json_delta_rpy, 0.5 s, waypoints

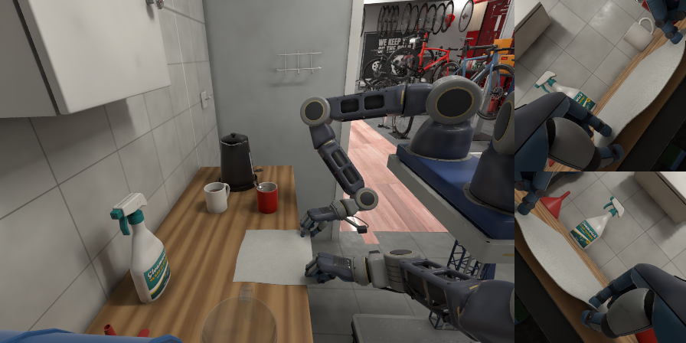R 586 -46 6, 56 15 -82, 79 21 57, 0, tips 13 29 104, 13 47 105, 5 36 63, -8 34 56. L 585 118 6, 55 -15 -82, -79 21 -57, 8, tips 13 -22 104, 13 -49 106, 5 -37 63, -8 -34 56. Camera 662 604 531, 9 -90 -42, -100 -8 -5

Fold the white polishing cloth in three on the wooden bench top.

{"right": {"position": {"x": -0.3, "y": -0.1, "z": 3.3}, "thumb": {"thumb_x": 0.2, "thumb_y": 7.9, "thumb_z": 0.3}, "index": {"index_x": 1.4, "index_y": -7.2, "index_z": -0.8}, "middle": {"middle_x": 0.2, "middle_y": 0.1, "middle_z": 0.0}, "ring": {"ring_x": 0.0, "ring_y": 0.0, "ring_z": 0.2}}, "left": {"position": {"x": 0.6, "y": 0.4, "z": 3.2}, "grip": 0.02, "thumb": {"thumb_x": 0.0, "thumb_y": -3.8, "thumb_z": -0.5}, "index": {"index_x": 1.8, "index_y": 10.5, "index_z": -2.1}, "middle": {"middle_x": -0.6, "middle_y": -0.1, "middle_z": -0.4}, "ring": {"ring_x": -0.6, "ring_y": 0.0, "ring_z": -0.3}}}
